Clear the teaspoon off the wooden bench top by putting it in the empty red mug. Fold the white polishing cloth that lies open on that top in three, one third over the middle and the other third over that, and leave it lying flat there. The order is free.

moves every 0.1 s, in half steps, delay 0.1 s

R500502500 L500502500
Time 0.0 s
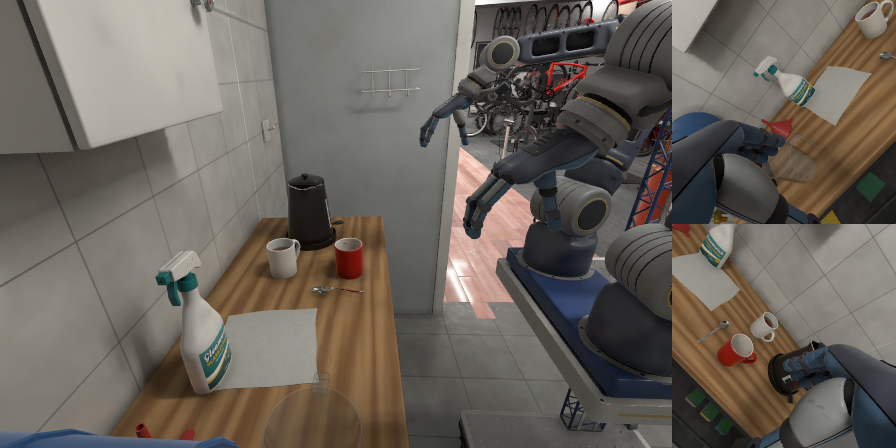C525 R570545453500600500400500507081t513490603i518589604m503590605r489590602e675499436 L557547338500600500600500493081t513510603i518411604m503411605r489410602e662494347

hold
R495498495502498502500
R484494487503498505500e491494491
R471490479505496509500e483488481
R460488471504494511500e478486476
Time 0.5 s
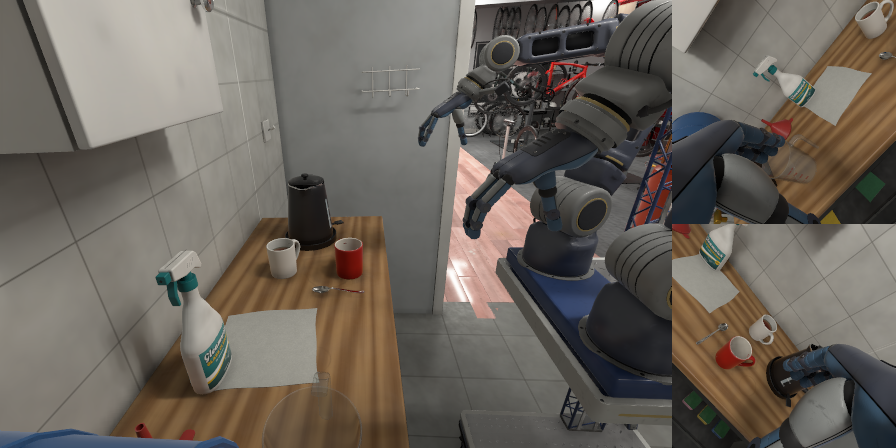C525 R568544452498600501400498506081t513490603i518589604m503590605r489590602e674498436 L557547338500600500600500493081t513510603i518411604m503411605r489410602e662494347

R449486463506492513500e470484475
R438486456508490515500e462480472
R429488448507488519500e456478469
R420492441507488521500e449478467
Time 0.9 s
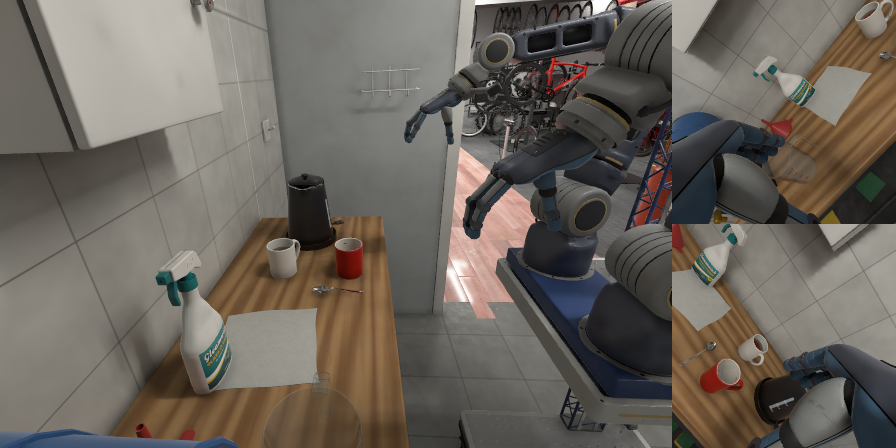C525 R556541444489599506401489500081t513490603i518589604m503590605r489590602e667495430 L557547338500600500600500493081t513510603i518411604m503411605r489410602e662494347

R413496437507488521500e441480466
R407502434507490521500e432482469
R403510434504492523500e425484474
R403516436502492525500e420486479
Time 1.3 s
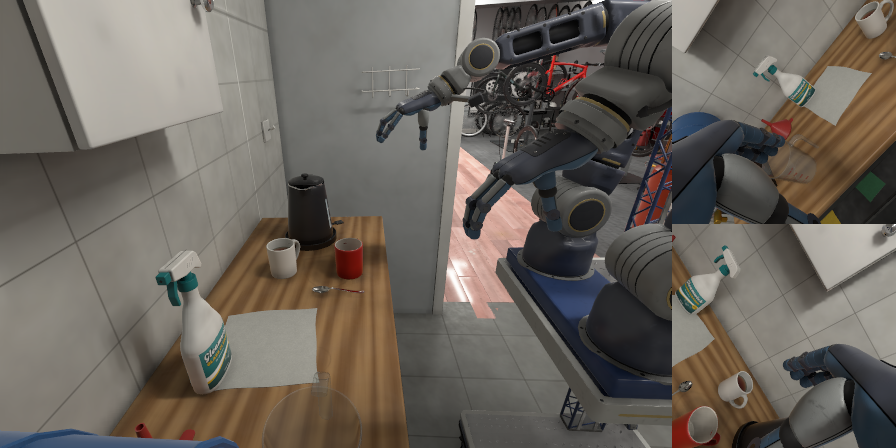C525 R537539431473596509404474491081t513490603i518589604m503590605r489590602e654490422 L557547338500600500600500493081t513510603i518411604m503411605r489410602e662494347

R404524442500496522500e415490486
R407532447498502522500e412494496
R414538454495506521500e410500504
R421542463493508519500
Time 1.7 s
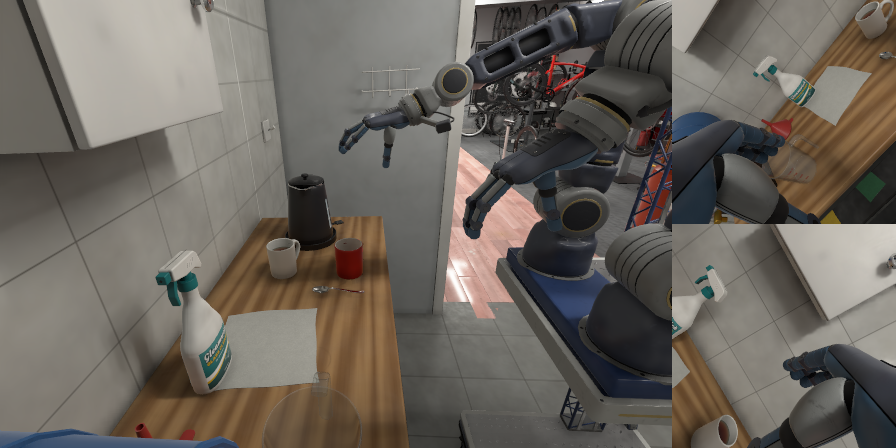C525 R515544418457590509410458488081t513490603i518589604m503590605r489590602e635488419 L557547338500600500600500493081t513510603i518411604m503411605r489410602e662494347

R425550478491516517500
R439552488490522513500e412514528
R453548501491526509500e423518538
R465548515489530504500e428520547
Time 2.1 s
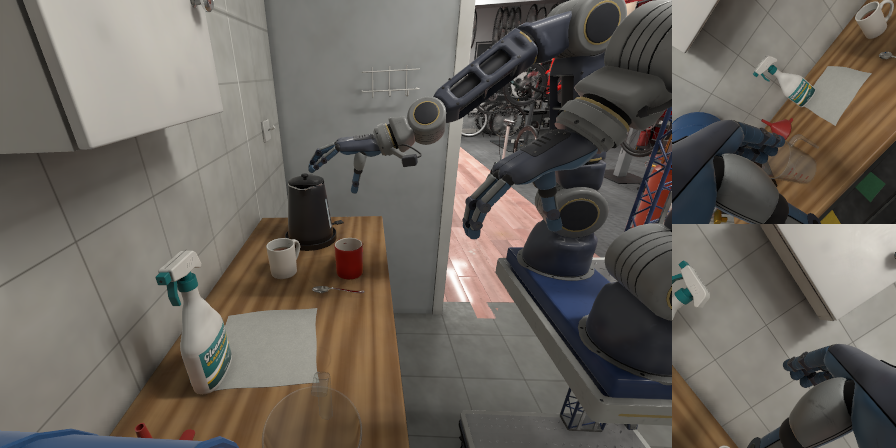C525 R499554412448585508415448500081t513490603i518589604m503590605r489590602e616489423 L557547338500600500600500493081t513510603i518411604m503411605r489410602e662494347

R477550517490530500500e435524550
R490548525490532496500e443526554
R501546529489532492500e453528555
R511542530490532488500e460528556
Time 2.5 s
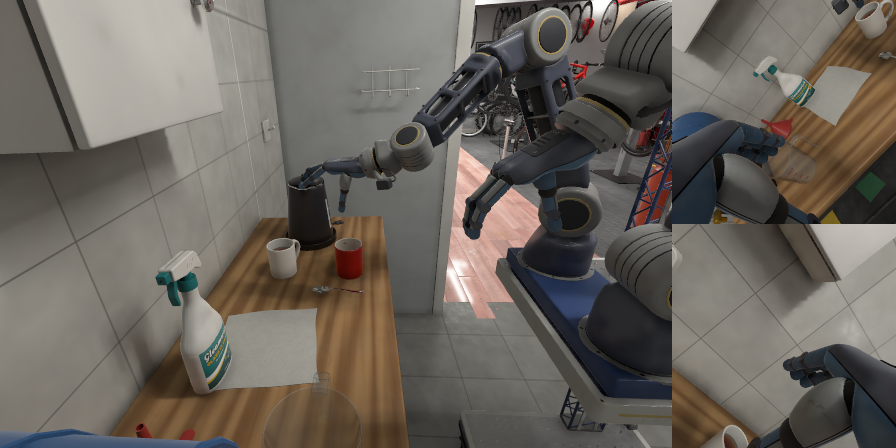C525 R493565416450586514418449524081t513490603i518589604m503590605r489590602e601495434 L557547338500600500600500493081t513510603i518411604m503411605r489410602e662494347

R517538531490530484500e467528555
R524532528491526482500e473526552
R526526525493524483500e480526547
R527522521492520485500e485524542
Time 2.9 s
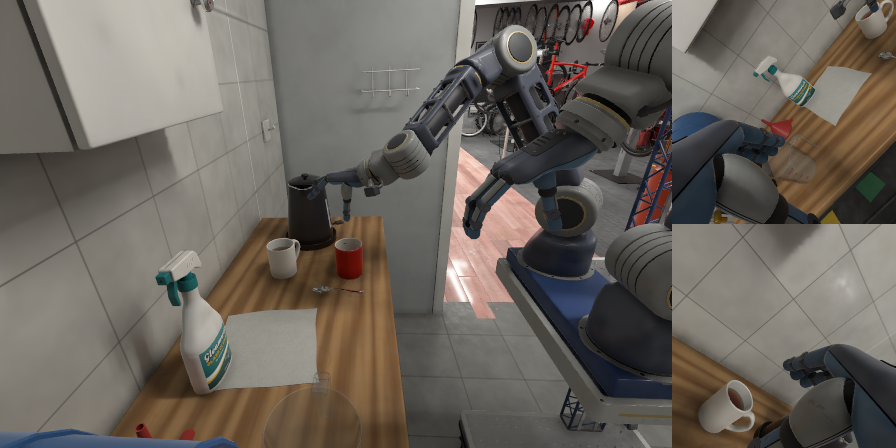C525 R497573423464592517421460546081t513490603i518589604m503590605r489590602e594501446 L557547338500600500600500493081t513510603i518411604m503411605r489410602e662494347

R526518516492516485500e490522537
R524512514494514487500e493518531
R520508511496510489500e494514525
R515506508497506491500e495510517
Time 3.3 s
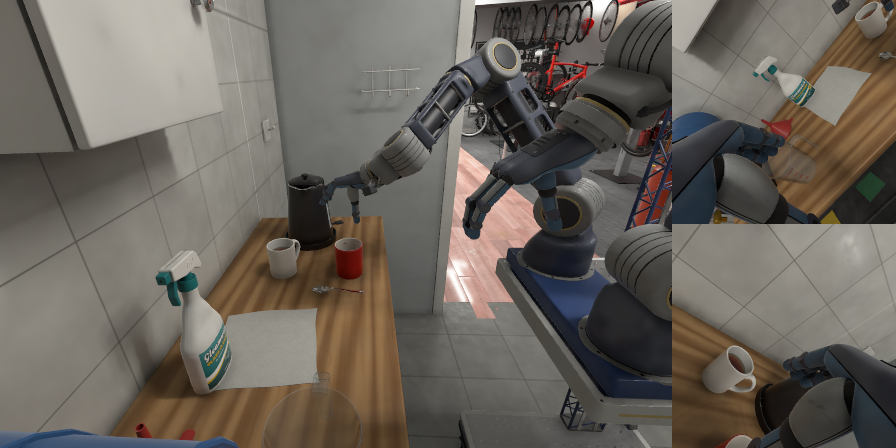C525 R503577427477596516424472559081t513490603i518589604m503590605r489590602e592505454 L557547338500600500600500493081t513510603i518411604m503411605r489410602e662494347

R510504504499504496500e497506508
R504502501
hold
hold
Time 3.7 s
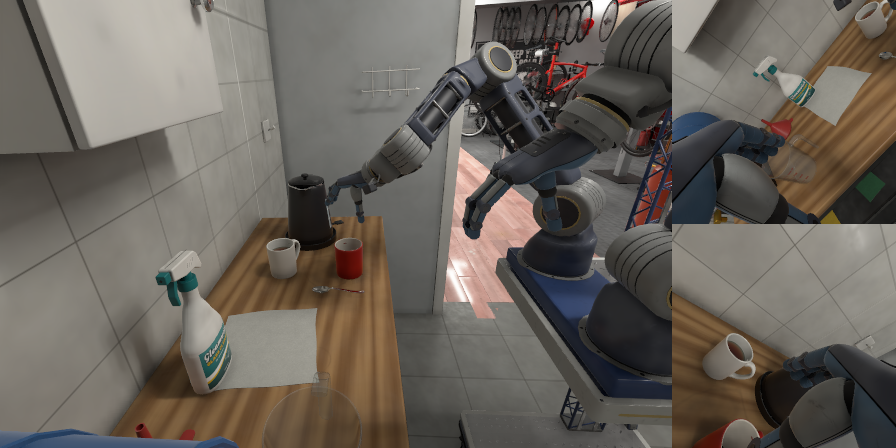C525 R505577428481597515425476562081t513490603i518589604m503590605r489590602e591507457 L557547338500600500600500493081t513510603i518411604m503411605r489410602e662494347

hold
R490524496496514497500t500503501i500498501m500499500r500498500
R479546495492530497500t500511503i500494502m500496501r500495500
R475556492492536497500t500503501i500496501m500499500
R477554494492536497500t500511502i500494502m500495500r500495500
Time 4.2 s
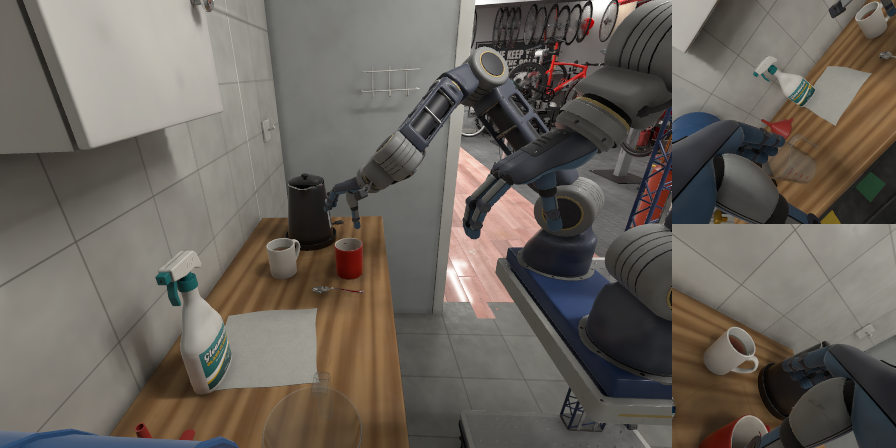C525 R503582427484598514432479570081t513493604i518587605m503588605r490588602e585510455 L557547338500600500600500493081t513510603i518411604m503411605r489410602e662494347

R477554494490536496500t500501499i500499499
R477554494490536496500t500501499i500500499m500496500r500495500e438554484
R477554492492536497500t500499499i500500499m500495500e442556484
R477554494492536497500t500503500i500497500r500495500
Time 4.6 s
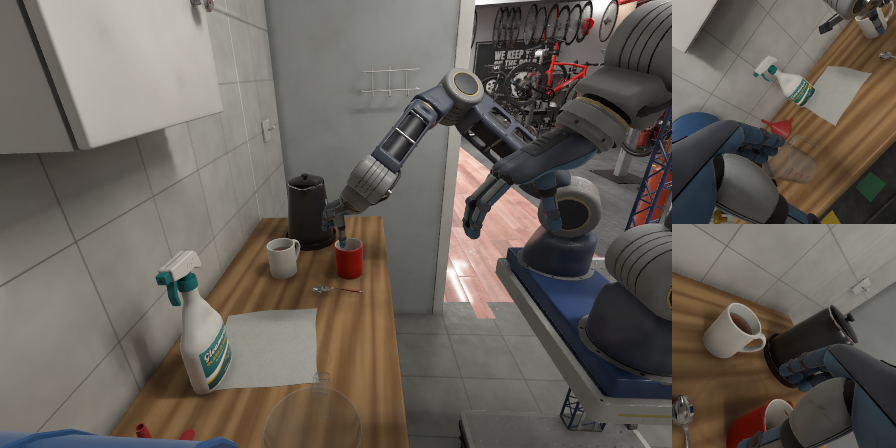C525 R498594426491599511453486587071t513499605i518582606m503584605r490582602e571521451 L557547338500600500600500493081t513510603i518411604m503411605r489410602e662494347

R477552494490536496500i500496500m500495500
R478552496490536496500t500504500i500496500m500495500r500495500
R482556499492536497500i500496500m500495500
R484558499492534497500t500503500i500496500m500495500r500495500
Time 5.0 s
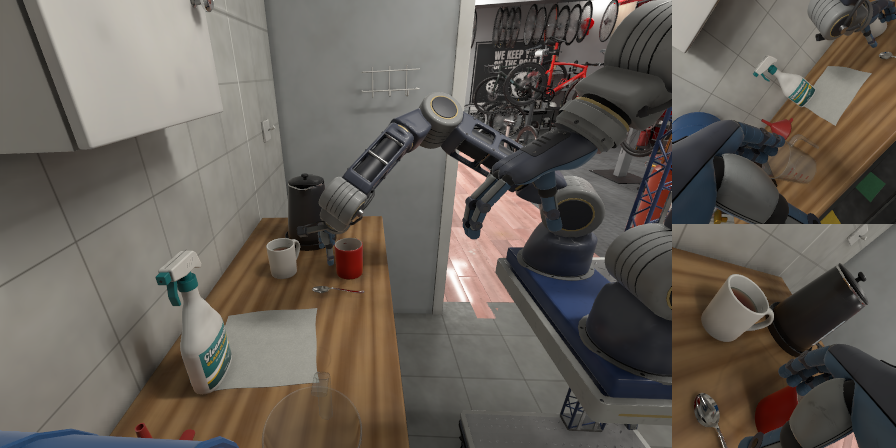C525 R493605425496600506479493598063t513502605i518578606m503578605r490577602e560533446 L557547338500600500600500493081t513510603i518411604m503411605r489410602e662494347

R488558500492534497500t500503500i500496500m500495500
R490554500492534497500t500503500i500496500
R494534501494520499500t500503500
R500512502498506500500t500507500i500497500m500498500
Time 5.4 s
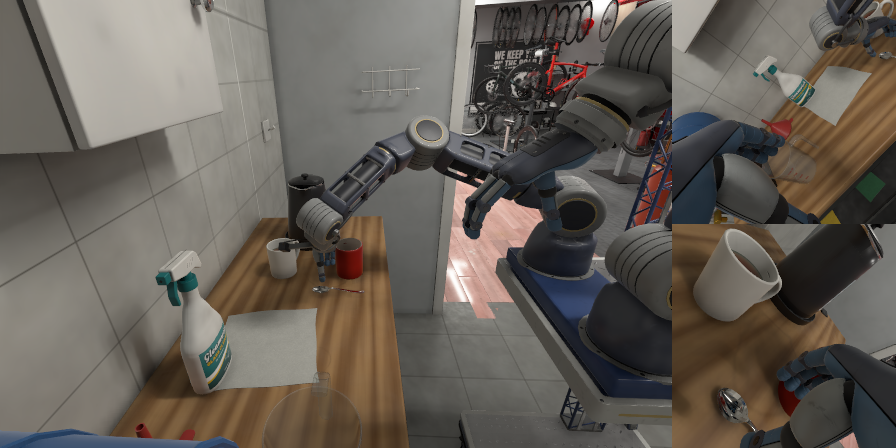C525 R489618424500600501506499600055t513505605i518573606m503572605r490572602e552544442 L557547338500600500600500493081t513510603i518411604m503411605r489410602e662494347

R502502500t501517498i500491499m500494499
Rt500503500i500498500m500498500
Rt500495500i500502500m500502500
hold
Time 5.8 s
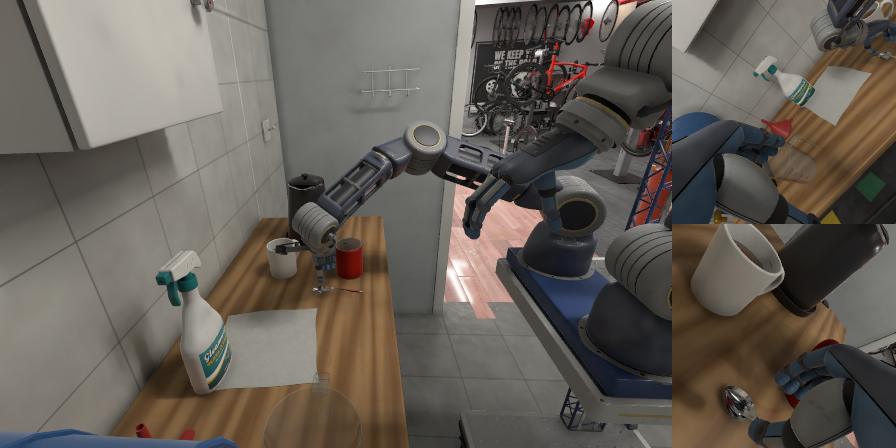C525 R489619424500600500508500600038t513516604i517566605m504568605r490572602e552546442 L557547338500600500600500493081t513510603i518411604m503411605r489410602e662494347

Rm500502500
R496518501
R487548506500502500500
R485558506e484546497
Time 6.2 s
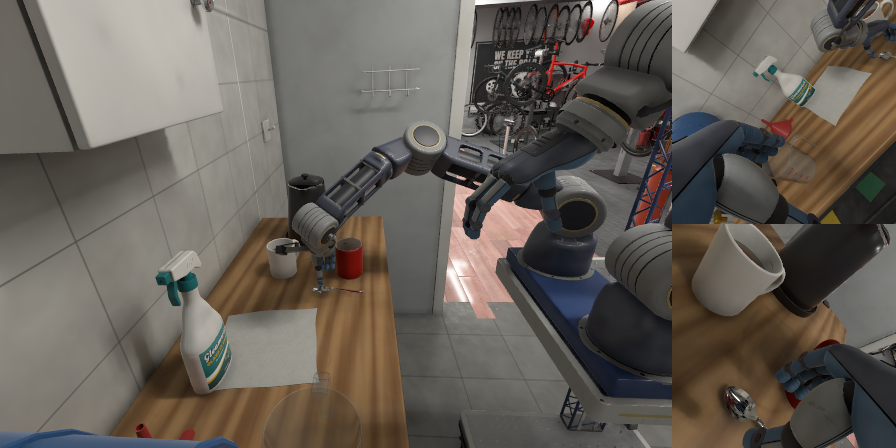C525 R489621424500600500508500600051t513508605i518571605m503571605r490572602e551547442 L557547338500600500600500493081t513510603i518411604m503411605r489410602e662494347

R491546503
R498532502
R500528500
R502522498
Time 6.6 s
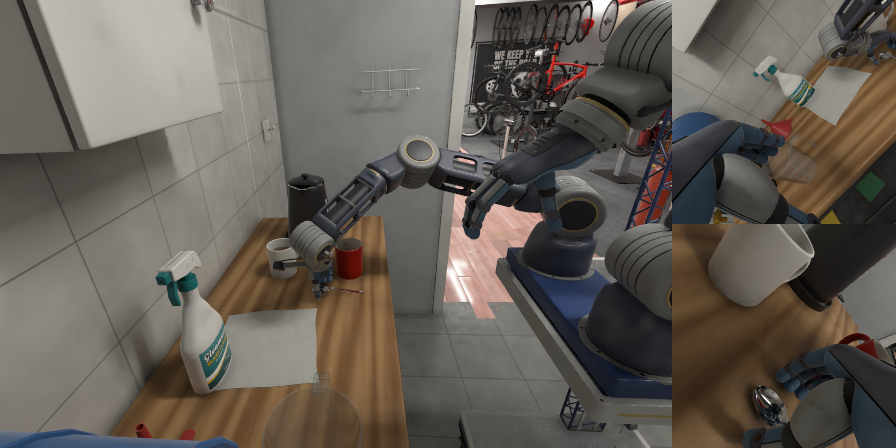C525 R486631425501600500509500600051t513508605i518571605m503571605r490572602e549554441 L557547338500600500600500493081t513510603i518411604m503411605r489410602e662494347

hold
hold
R502506500
R502504500t500505500i500495500m500495500r500495500
R502502500 L502500500
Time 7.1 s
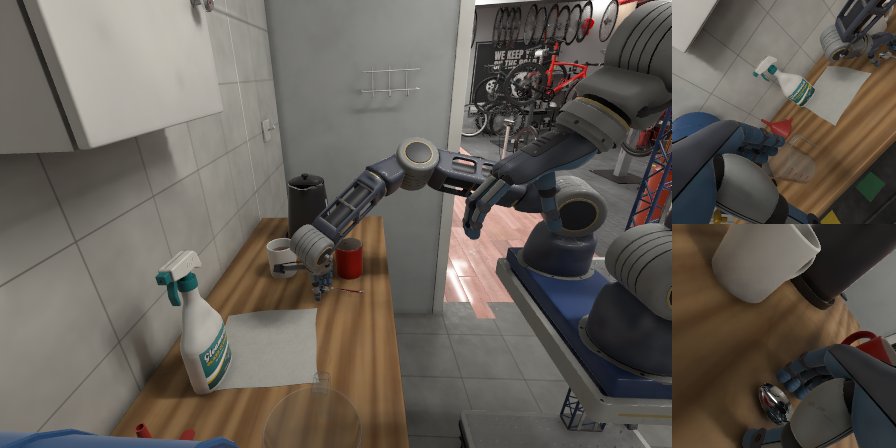C525 R486632425500600500509500600051t513508605i517571605m504571605r490572602e549555441 L557548338500600500600500493081t513510603i518411604m503411605r489410602e662494347

Rm500495500r500495500
Rt500505500i500495500m500495500r500495500
Ri500495500m500495500r500495500
Rt500504500i500495500m500495500r500495500
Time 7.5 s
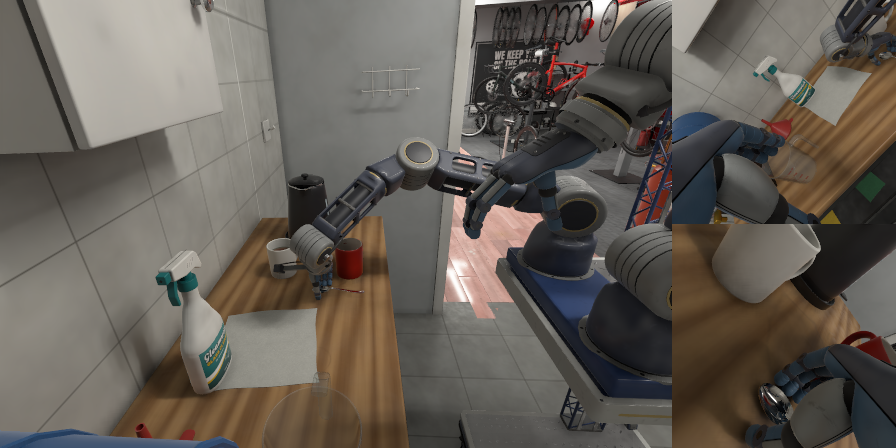C525 R486632425500600500509500600041t513512605i517566605m504564605r490565602e549555441 L557547338500600500600500493081t513510603i518411604m503411605r489410602e662494347

Rt500504500i500495500m500495500r500495500
Rt500505500i500495500m500495500r500495500
Rt500505500i500495500m500495500r500495500
Rt500505500i500494500m500495500r500495500
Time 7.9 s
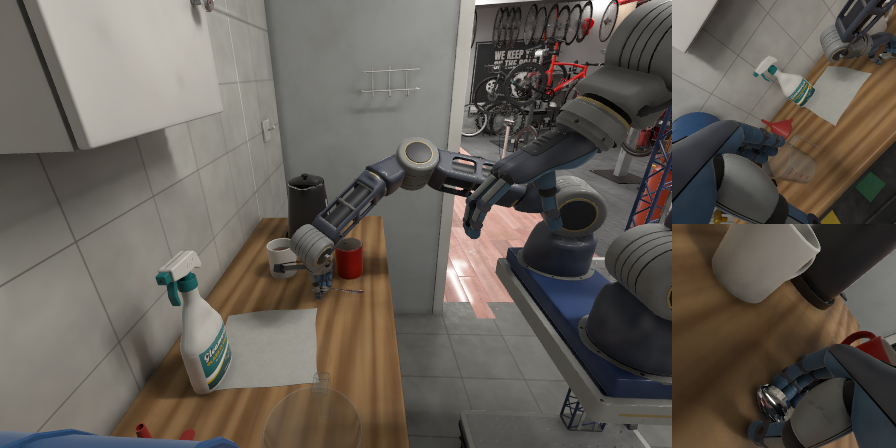C525 R486632425500600500509500600031t513515605i517560606m504558605r490559602e549555441 L557547338500600500600500493081t513510603i518411604m503411605r489410602e662494347

Rt500506500i500494500m500495500r500495500
R502504500t500506500i500494500m500495500r500495500
Rt500507500i500494500m500495500r500495500
Rt500502500i500494500m500501500r500495500
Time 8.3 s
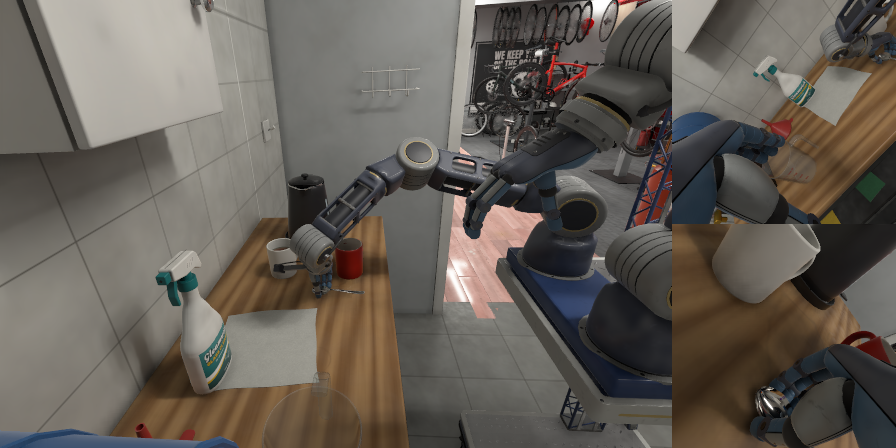C525 R486632425500600500509500600022t513519605i517554606m504553605r490553602e549555441 L557547338500600500600500493081t513510603i518411604m503411605r489410602e662494347

Ri500494500m500502500r500495500
Rt500500499i500493500r500495500
Ri500493499r500495500
Rt500506499i500496499m500499500
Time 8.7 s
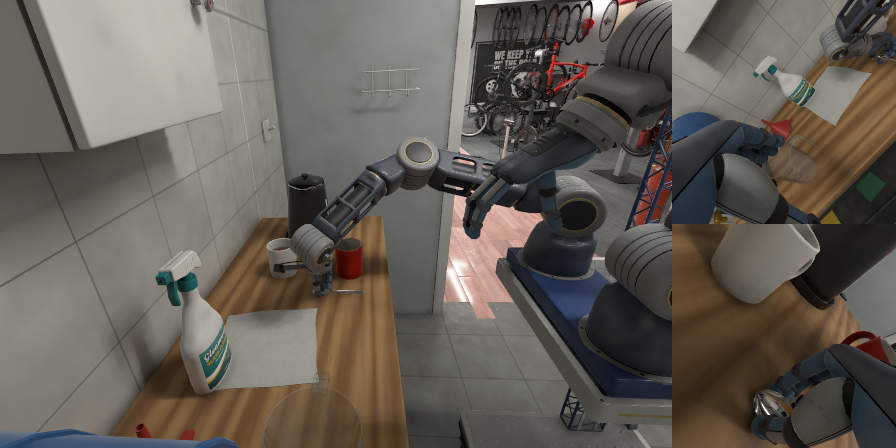C525 R486632425500600500509500600018t513520605i517547606m504554605r490547602e549555441 L557547338500600500600500493081t513510603i518411604m503411605r489410602e662494347

Rt501513498i500495498m500497499
Rt501517496i500494497m500496499
hold
Rt501510497i499494498m500496499r500499500
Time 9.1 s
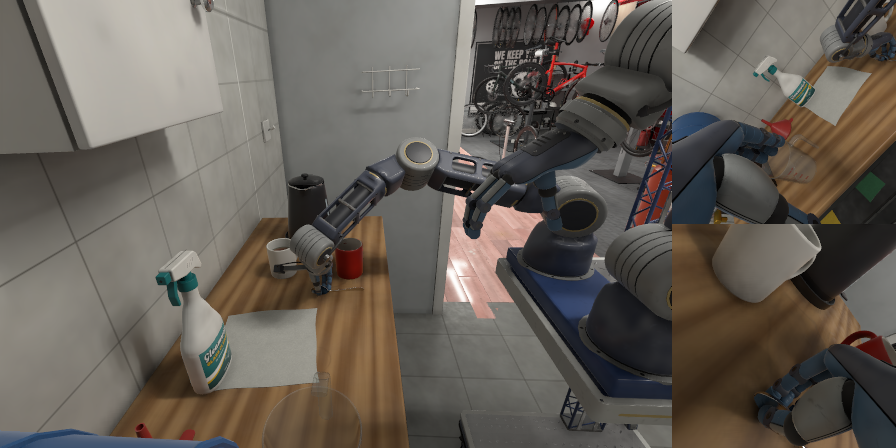C525 R486632425500600500509500600003t513530603i518542604m504551605r490544602e549555441 L557547338500600500600500493081t513510603i518411604m503411605r489410602e662494347

Ri499493497
Rt502509497i499492497m500497499r500498500
Rt502511496i499490496m500497499r500498500
R502500500
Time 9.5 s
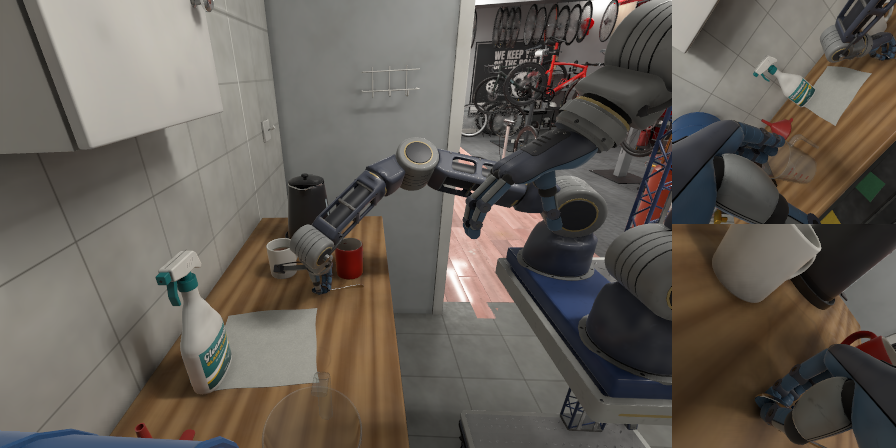C525 R486632425500600500509500600000t512532603i517542605m504547604r490543603e549555441 L557547338500600500600500493081t513510603i518411604m503411605r489410602e662494347

R502488500r500498499
R500472500t502511496i500489496
R500456500t503512496m500499500
R502452500
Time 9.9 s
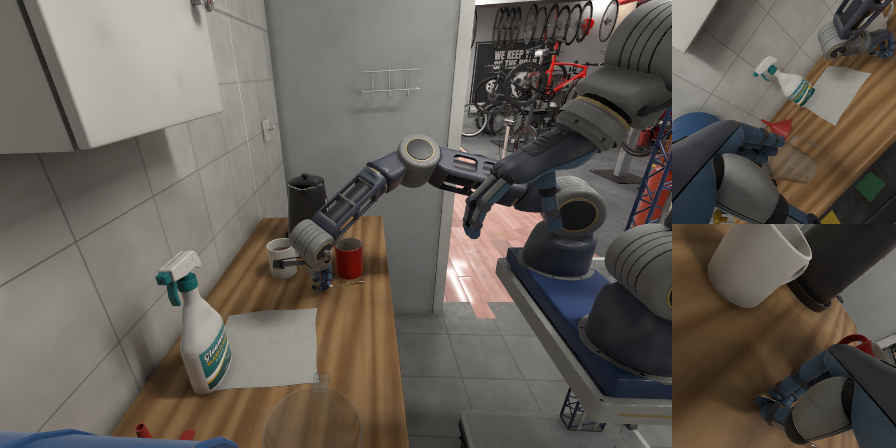C525 R486628425501600500509500600000t512532603i516542605m504546603r489542602e549553441 L557547338500600500600500493081t513510603i518411604m503411605r489410602e662494347

R502468498
Rt503513496i500488495m500498500r500498499
hold
R500500500
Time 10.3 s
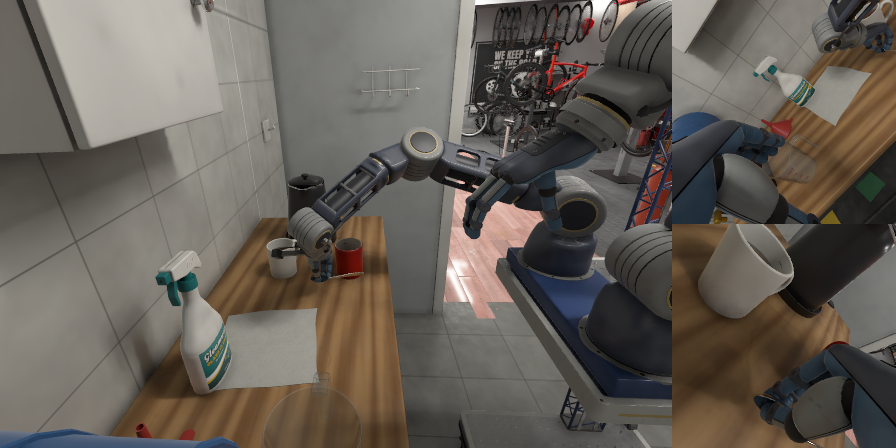C525 R487622425500600500509500600000t513532603i519541605m504546604r489542602e550549441 L557547338500600500600500493081t513510603i518411604m503411605r489410602e662494347

hold
R502494500 L502496500
R502484500e499486504 L502484500e500484500
R502472500e499472504 L502472498e500466500
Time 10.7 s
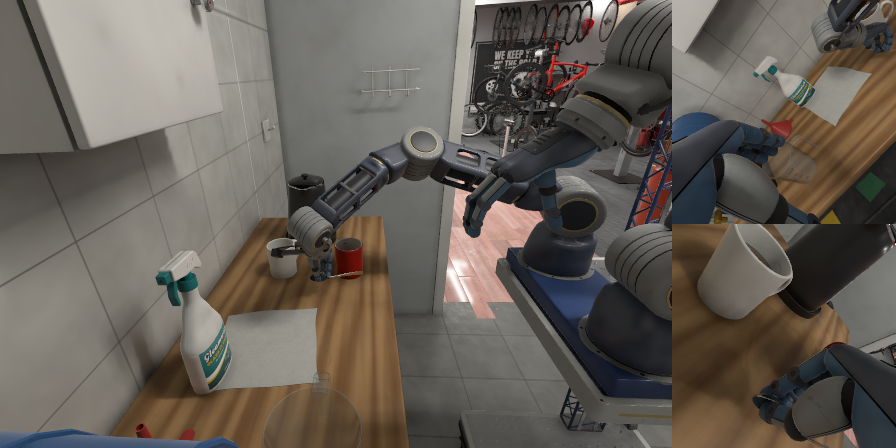C525 R486621425500600500509500600000t513532604i521541605m503545604r489542602e550549441 L557546338500600500600500493081t513510603i518411604m503411605r489410602e662494347

R502462500e500460502 L502462498e500458500
R500454500i495488495m500497499e502454500 L502454500e500460500
R500450500e502454500 L502450500e500460500
R502456500e500456500 L502456500e500460500
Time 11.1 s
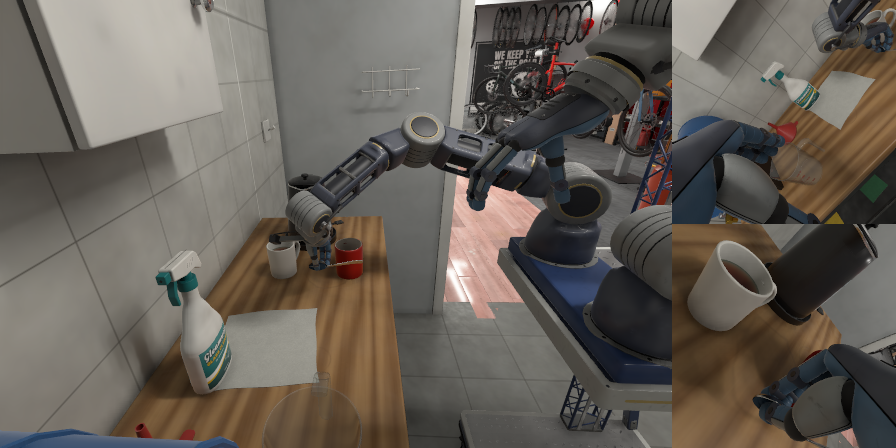C525 R486612425500600500509500600000t513532604i519541605m503545604r489541602e551541441 L557537338500600500600500493081t513510603i518411604m503411605r489410602e662486347

R502460500e500458500 L502462500e500460500
R500462498e500460500 L502462500e500460500
R500460498e500460500 L502460500e500458500
R502460500e500458500 L500460500e500458500
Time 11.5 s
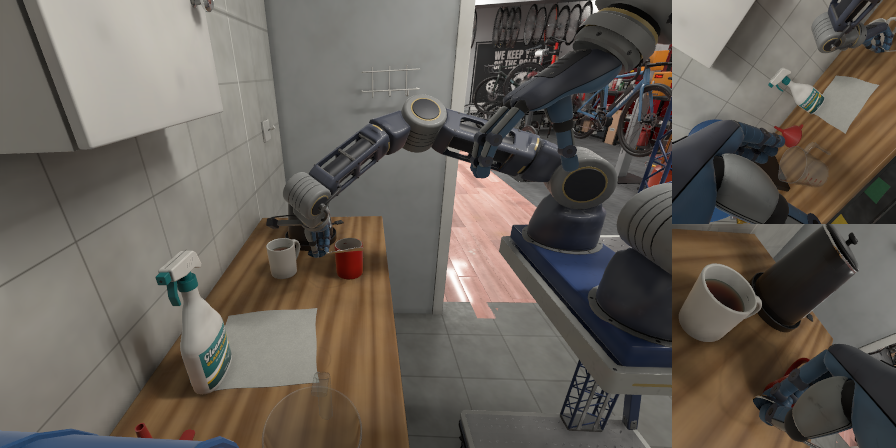C525 R486602425500600500509500600000t512531604i518541605m503544604r489541602e551531441 L557527338500600500600500493081t513510603i518411604m503411605r489410602e662477347

R502460500e500458500 L500460500e500460500
R502460500e500460500 L502462500e500460500
R502462500e500460502 L502462500e500460500
R502464500e500462502 L502464498e500460500
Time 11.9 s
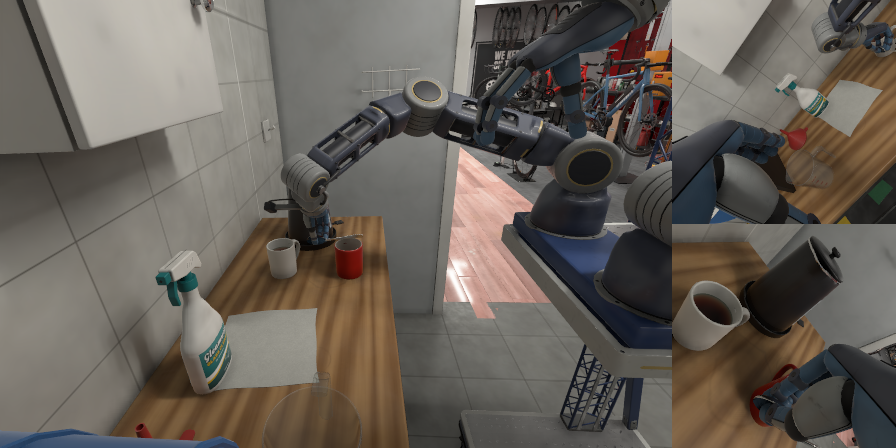C525 R486593425500600500509500600000t512531604i518541605m503544604r489541602e551522441 L557518338500600500600500493081t513510603i518411604m503411605r489410602e662468347

R500464500e500462500 L502464498e500460500
R500460500e500458500 L502460500e500460500
R502460498t503515494m500498498r501500500e500458500 L502460500e500460500
R502464500e500462500 L502466500e500460500
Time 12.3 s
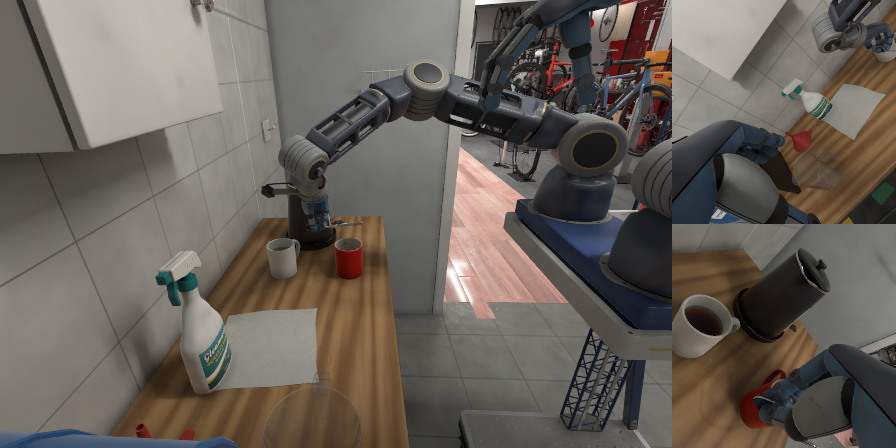C525 R486585425500600500509500600000t512531604i518541605m503544604r489541602e551514441 L557509338500600500600500493081t513510603i518411604m503411605r489410602e662459347

R502474500e498468502 L502476500e500460500
R502488500e498482502 L502488500e500474500
hold
hold
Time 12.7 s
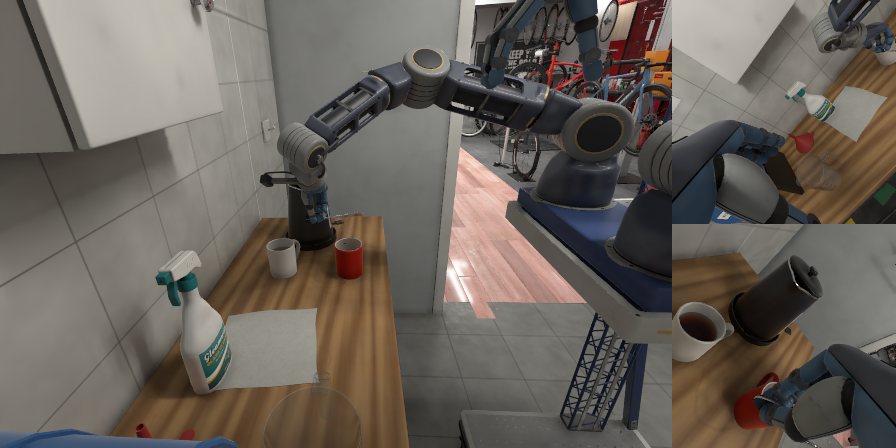C525 R487580425501600500509500600000t512531604i518541605m503545603r490542602e550507441 L557505338500600500600500493081t513510603i518411604m503411605r489410602e662451347

hold
hold
hold
R507500509499498516500
R513500520499498532500t504515494r499500500
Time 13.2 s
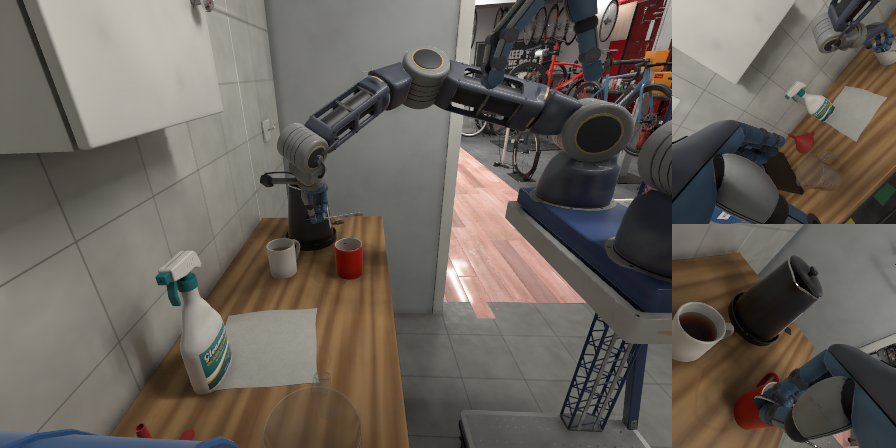C525 R487580425500600500509500600000t512531604i518541605m503545603r490542602e550507441 L557505338500600500600500493081t513510603i518411604m503411605r489410602e662452347

R516500525498498536500
R517502523498498536500
R516502525498498536500i498488494r501498499
R514502525496498536500
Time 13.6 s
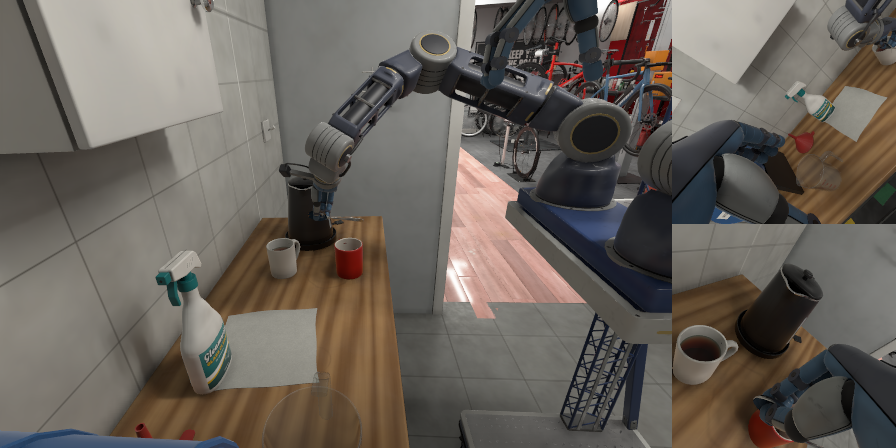C525 R488580430475597499507503600000t512531603i518541605m503545603r489542602e556499450 L557505338500600500600500493081t513510603i518411604m503411605r489410602e662452347

R514502525496498536500
R516502525498498536500e525486532
R517504523498498536500
R515504523498498536500
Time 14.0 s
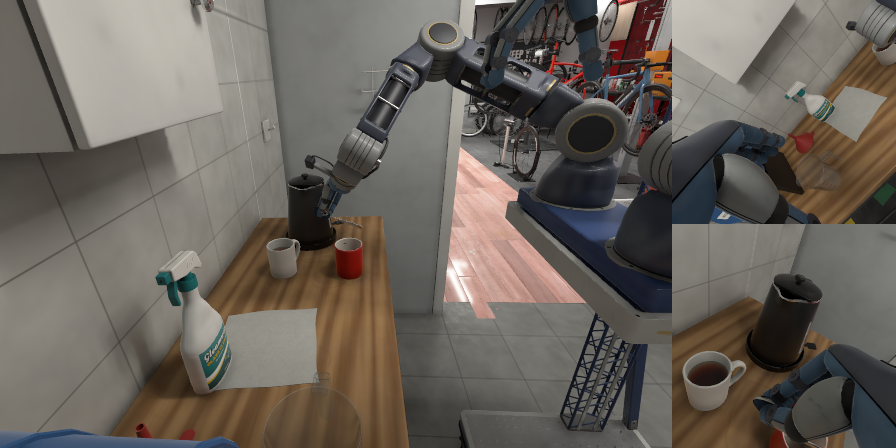C525 R491580435450586496504506600000t512531604i518540605m503544603r490541602e562494458 L557505338500600500600500493081t513510603i518411604m503411605r489410602e662452347

R515504523498496536500
R514506525498498536500
R514504525498498536500
R515506523498498536500t505515494r500499500e505526531
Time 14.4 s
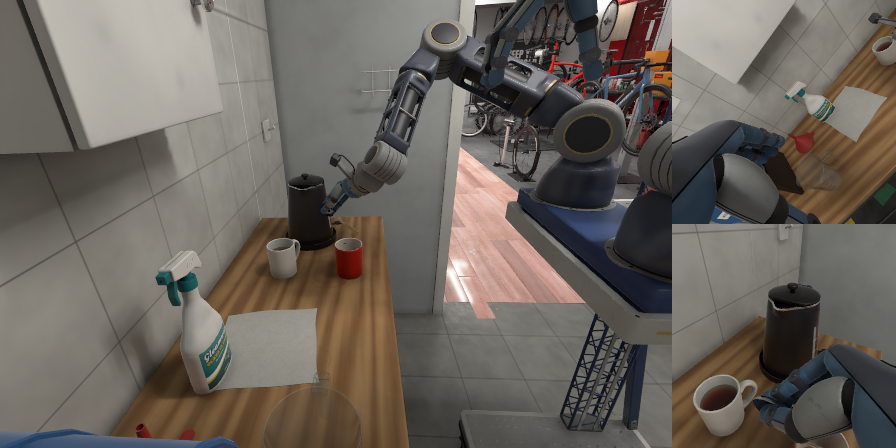C525 R493580440428569494500509600000t512531604i518540605m503544603r490541602e566494463 L557505338500600500600500493081t513510603i518411604m503411605r489410602e662452347

R513508520498498536500e501536533
R511514518499498534500
R514534514498498524500
R515556510500498512500
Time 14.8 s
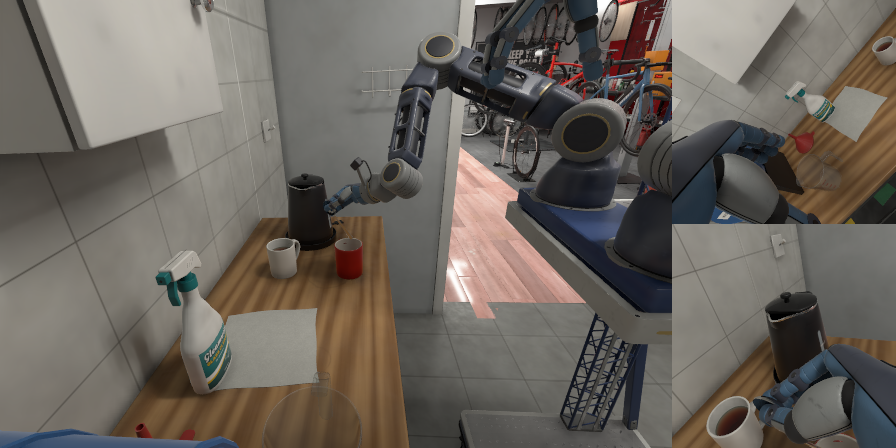C525 R495581445412547491495509599000t512531603i518540605m503544603r490541602e566500470 L557505338500600500600500493081t513510603i518411604m503411605r489410602e662452347

R513568506
R514570502
R514566500
R510556500e488552502
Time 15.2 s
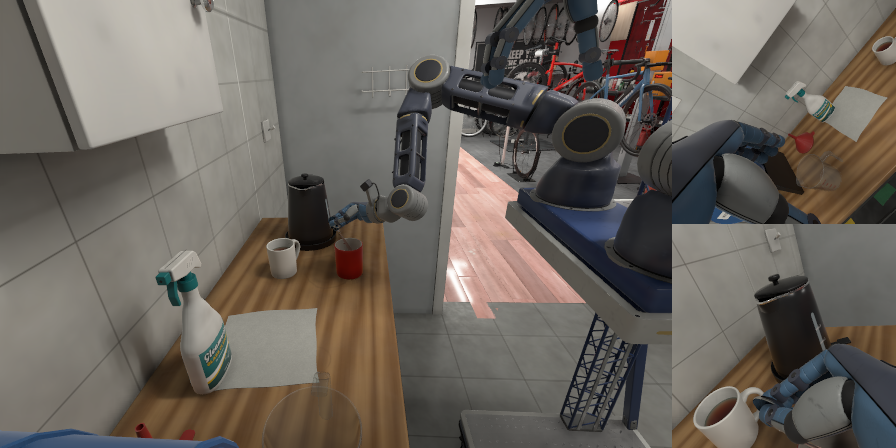C525 R498595447410543491494509599000t513530603i518540605m503544603r490541602e562513471 L557505338500600500600500493081t513510603i518411604m503411605r489410602e662452347

R508544501e493542505
R508534501
R504518501
R502506500t506516495
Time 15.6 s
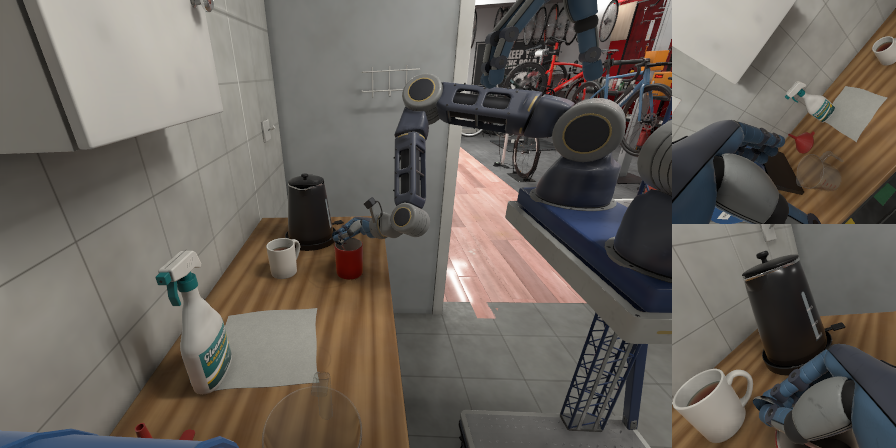C525 R499605447410543491494509599000t513531603i518540605m503544603r490541602e560522472 L557505338500600500600500493081t513510603i518411604m503411605r489410602e662452347

hold
hold
Rt503508498i499494498m500499500
Rt500500499i500500501m500501500
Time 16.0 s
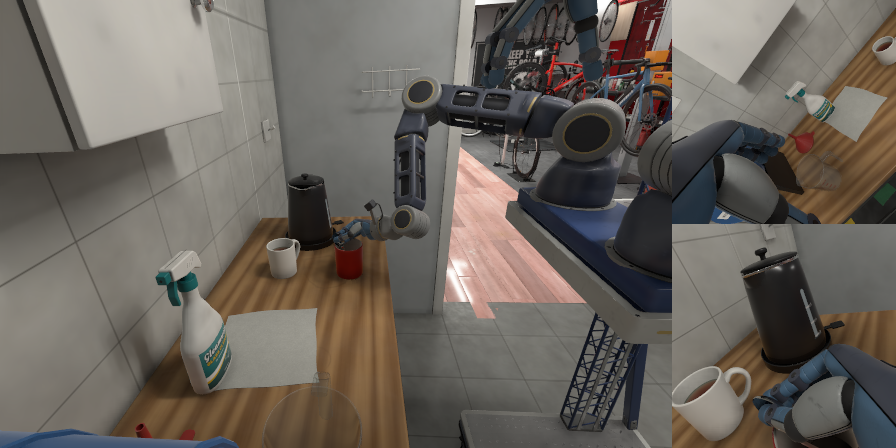C525 R499606447410543491494509599000t513530604i518540605m503544603r490541602e560522472 L557505338500600500600500493081t513510603i518411604m503411605r489410602e662452347

Rt500498500i500502501m500502500r500502500
Rt500496500i500502501m500503500r500504500
hold
Rt500499500i500501500m500501500r500504500
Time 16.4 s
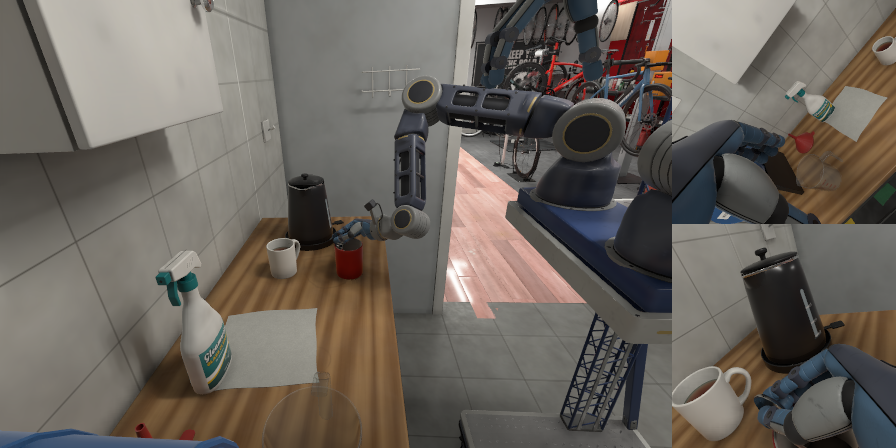C525 R499605447410543491494509599004t513528604i518543606m503546603r490543602e560522472 L557505338500600500600500493081t513510603i518411604m503411605r489410602e662452347

Rt500496500i500512500m500505501r500510500
Rt500496500i500512501m500505501r500508500
Rt500497500i500510499m500505501r500507500
Rt500501500m500503501
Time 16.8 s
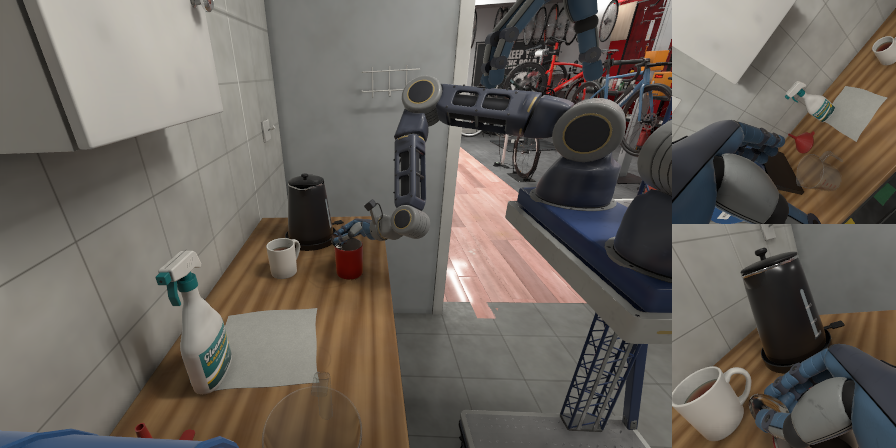C525 R499605447410543491494509599013t513524604i518550606m503550604r490551602e560522472 L557505338500600500600500493081t513510603i518411604m503411605r489410602e662452347

Rt500498500i500504499m500505501r500505500
hold
hold
hold
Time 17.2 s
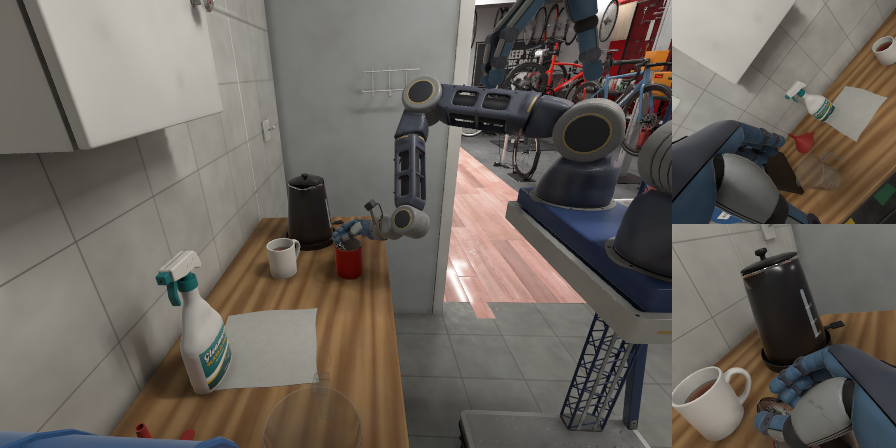C525 R499605447410543491494509599020t513523604i518556605m503556605r490557602e560522472 L557505338500600500600500493081t513510603i518411604m503411605r489410602e662452347

Rt500496500i500504500m500504500r500504500
hold
hold
hold
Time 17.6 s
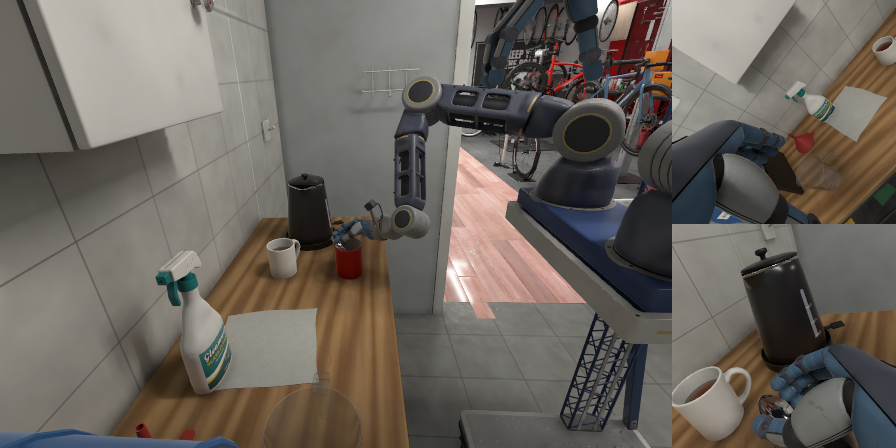C525 R499605447410543491494509599027t512519604i518559605m503559605r490559602e560522472 L557505338500600500600500493081t513510603i518411604m503411605r489410602e662452347

R506500501t500496500i499504500m500504500r499505500
R512496502r499506500
R520492503t500494500i500506500m500506500r499509500
R528486502r500508500
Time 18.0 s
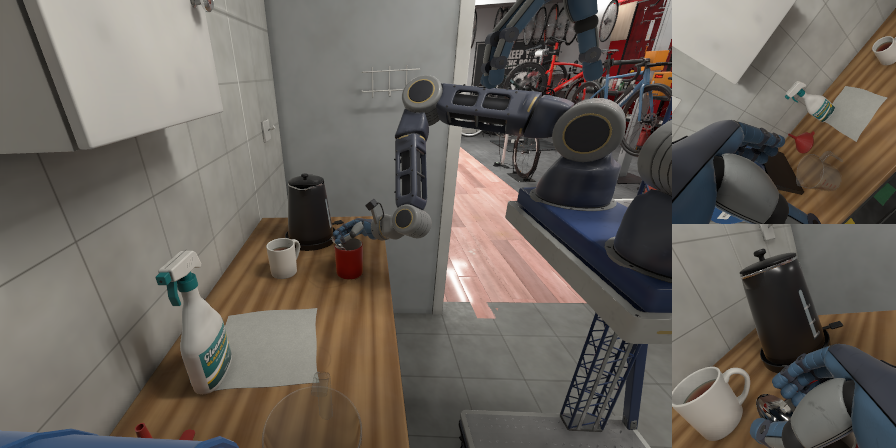C525 R501605447410543491494509599034t512516604i517563605m503563605r489563602e560522472 L557505338500600500600500493081t513510603i518411604m503411605r489410602e662452347

R534474501t500494500i500505500m500505500
R534458501r501502500
R528442502t500496500i500504500m500504500r500501500
R518426503
